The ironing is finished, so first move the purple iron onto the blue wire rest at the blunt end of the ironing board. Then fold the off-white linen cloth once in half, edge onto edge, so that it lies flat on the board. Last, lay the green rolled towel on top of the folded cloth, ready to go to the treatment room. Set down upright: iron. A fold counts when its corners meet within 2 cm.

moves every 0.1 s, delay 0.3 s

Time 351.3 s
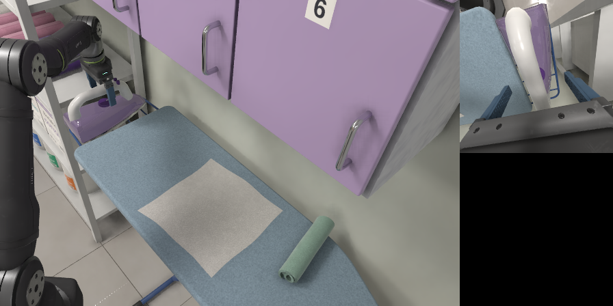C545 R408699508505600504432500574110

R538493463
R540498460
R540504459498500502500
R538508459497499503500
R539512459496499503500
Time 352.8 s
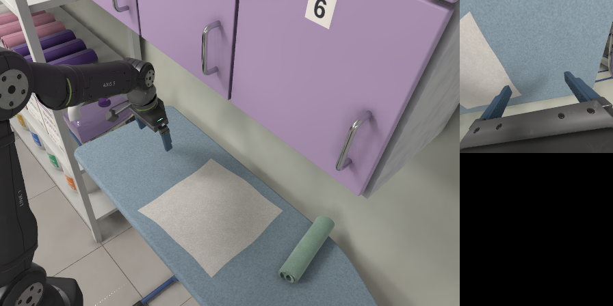C545 R459697456511599511430500571110

R538512461497499502500
R537512462497499502500
R539513462496499503500
R537511462496500503500
R536510465497500502500
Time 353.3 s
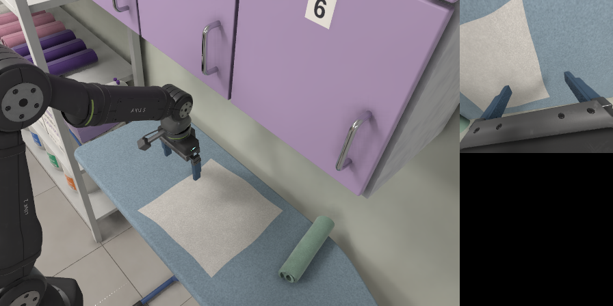C545 R480703436505600506429500570110

R527508473498499501500
R517506482498499501500
R508503490
hold
hold
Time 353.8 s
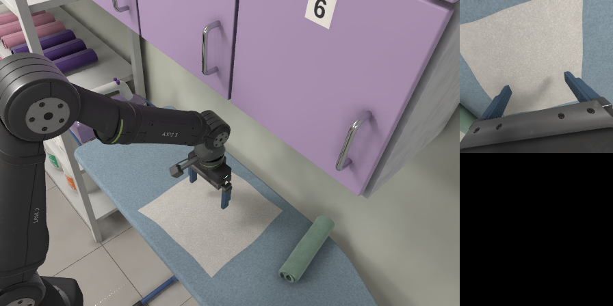C545 R498709418501600501428500569110

hold
hold
hold
R501510500500501500500
R502519500500502500500
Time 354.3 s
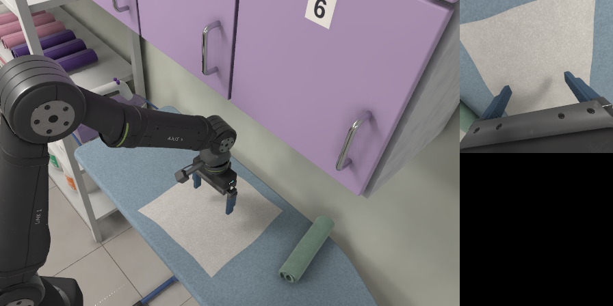C545 R500710416500600500427500569110

R503526499
R502525499500501500500
R501521499
R500515500
R500508500
R500503500
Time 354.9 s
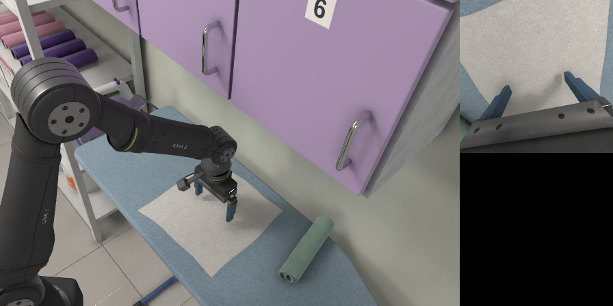C545 R501719416500600500429500570110

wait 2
R500503500500500500490
R500503500500500500490
R500503500500500500490
R500503500500500500490
R500503500500500500490
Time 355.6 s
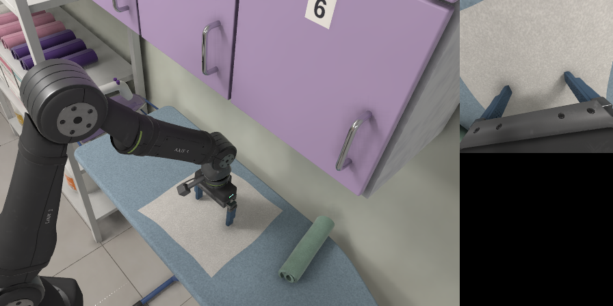C545 R501722416500600500429500570110

R499503500500500500490
R499503500500500500490
R499503500500500500490
R500503499500500500490
R500503499500500500490
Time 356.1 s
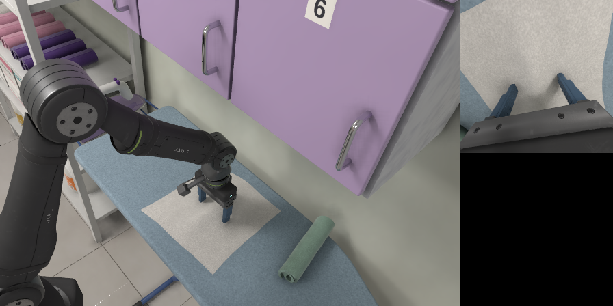C545 R501722416500600500429500570082

R500503500500500500490
R499503500500500500490
R499503500500500500490
R499503500500500500490
R500503500499500501490
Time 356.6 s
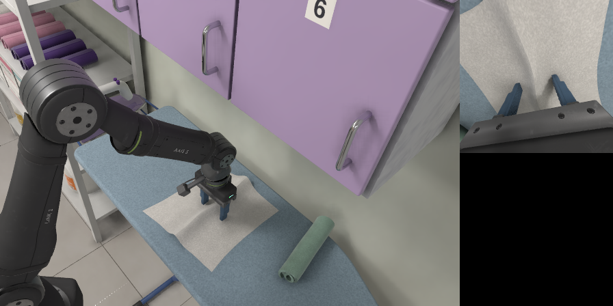C545 R501722416500600500429500570055

R500503499499500501490
R500503499500500500490
R499503500500500500490
R499503500500500500490
R499503500500500500490
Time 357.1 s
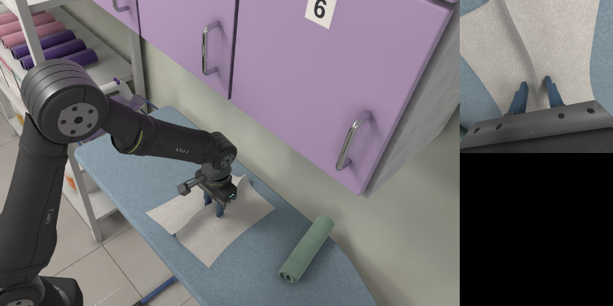C545 R501722416500600500429500570034

R500503499500500500490
R500503499500500500491
R500503500500500500492
hold
R499503500500500500495
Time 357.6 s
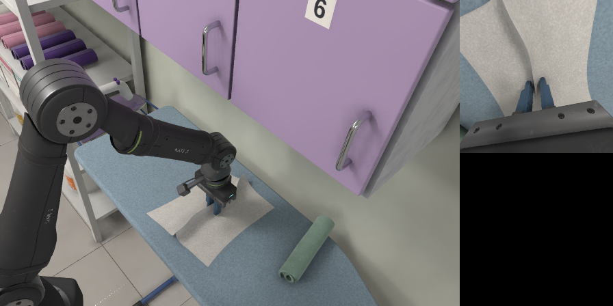C545 R501722416500600500429500570016

hold
hold
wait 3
R497494503499500500500
R494484506
R490470511499500499500
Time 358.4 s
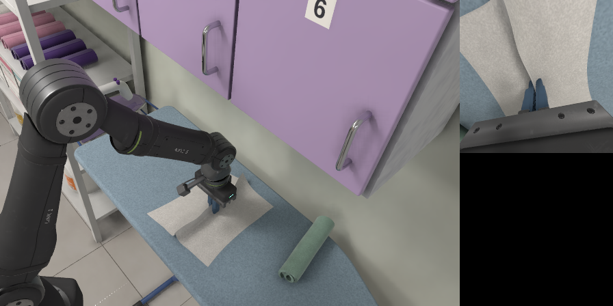C545 R501722416500600500429500571002

R487460514499500498500
R480457519497500497500
R476462522495500496500
R472469527492500493500
R471478530490500491500
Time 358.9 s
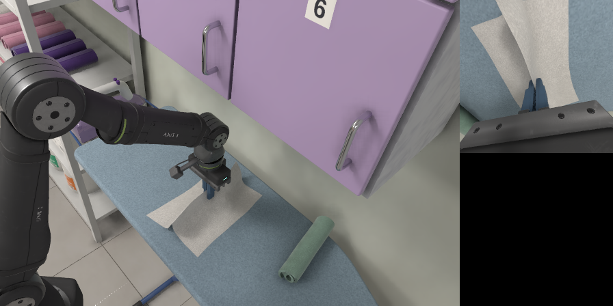C545 R496709420503600499429503571002

R469491533489500490500
R469502534490500490500
R468511534490500490500
R469516532491500491500
R469519531491500491500
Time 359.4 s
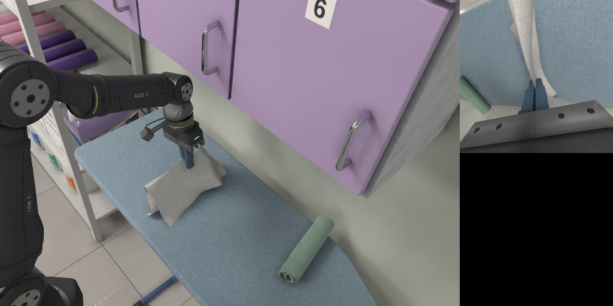C545 R483697433515598485431522569002

R469520531491499491500
R469521533491499492500
R469523533492500493500
R470523531494500494500
R472522527495500494500
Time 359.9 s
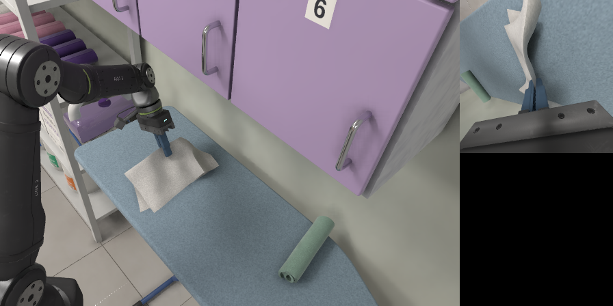C545 R465706452533588467437547562002

R478518521496500495500
R485513514497500497500
R492507508
hold
R500500500500500500500
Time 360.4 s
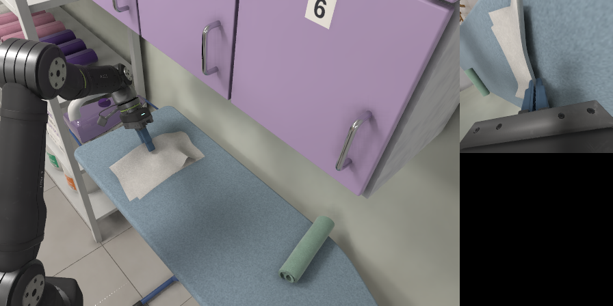C545 R452716465542581459443559557002

hold
hold
R500500500500500500518
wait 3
R499499501
R495496505
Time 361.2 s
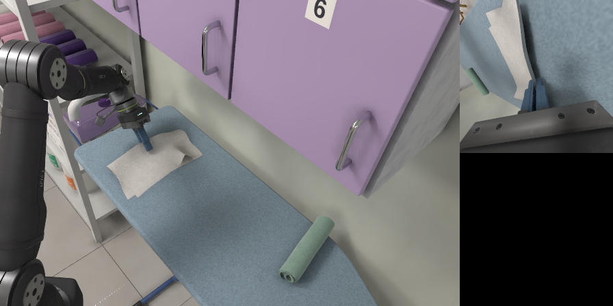C545 R450718467543580458443560556013

R489493509
R485489511501500501500
R482485510504500504500
R482478505509500510500
R482473500514500514500
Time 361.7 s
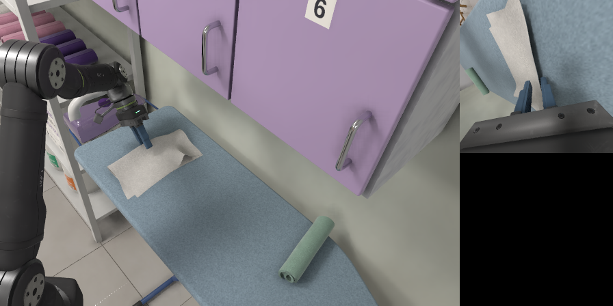C545 R448716469543580458443560556020

R481467497518500517500
R480466497518500518500
R480465496518500519500
R481470497516500517500
R485475497513500513500
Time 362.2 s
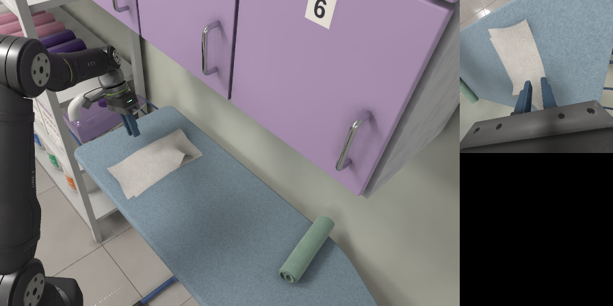C545 R438705471527593474434538565020

R490484499509500509500
R495492499
R498497499
hold
hold
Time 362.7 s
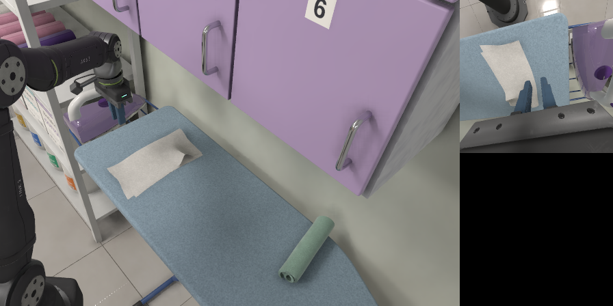C545 R430691469502600499429502570020

R505505495
R511510488
R518517479
R522522473
R526525468
R529526465
